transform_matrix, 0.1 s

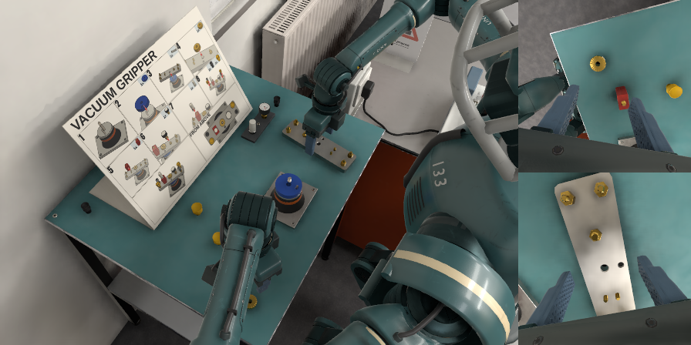R 403 -150 32, 0 0 -100, -4 -100 0, 76. L 310 251 121, 0 0 -100, 94 -34 0, 60. Base. Camera 121 498 892, 33 -46 -82, -81 -59 1
right matrix: 0.999 -0.036 0.002 0.403 -0.036 -0.999 0.002 -0.150 0.002 -0.003 -1.000 0.032; gripper: 0.076
left matrix: 0.343 0.939 0.003 0.310 0.939 -0.343 0.002 0.251 0.003 0.002 -1.000 0.121; gripper: 0.060
base: 0.000 0.000 0.000

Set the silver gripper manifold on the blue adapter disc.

right matrix: 0.999 -0.037 0.002 0.403 -0.037 -0.999 0.002 -0.150 0.002 -0.002 -1.000 0.020
left matrix: 0.344 0.939 0.003 0.310 0.939 -0.344 0.002 0.251 0.003 0.002 -1.000 0.121
